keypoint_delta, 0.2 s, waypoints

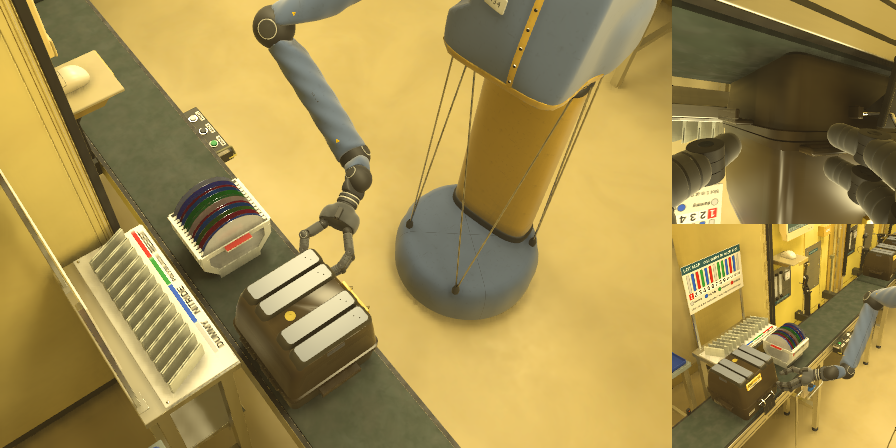R -15 1717 1000, -40 26 -88, 91 0 -42, 70, tips 0 -47 177, 15 45 178, -15 45 178. Base. Camera 1811, 1 84 55, 100 -2 0

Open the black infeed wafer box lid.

R493493495497504502505503498t500500500i500500500m500500500
